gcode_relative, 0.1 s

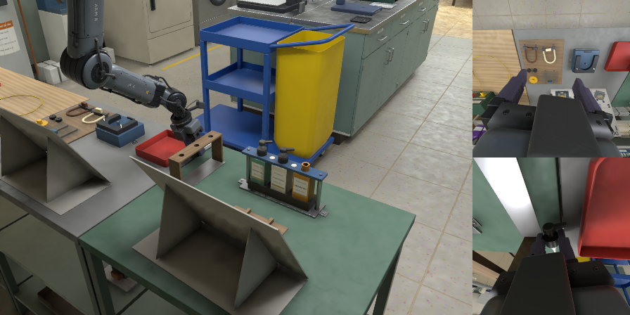R 330 -159 39, 28 -14 -95, -22 95 -21, 29. L 264 381 358, 0 0 -100, 0 -100 0, 94. Base. Camera -417 -1161 782, 58 62 -53, 73 -69 -1

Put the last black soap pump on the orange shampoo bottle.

T1 G91 G1 X-1.2 Y2.1 Z18.7 A-0.4 B-0.3 C1.7 S0.0
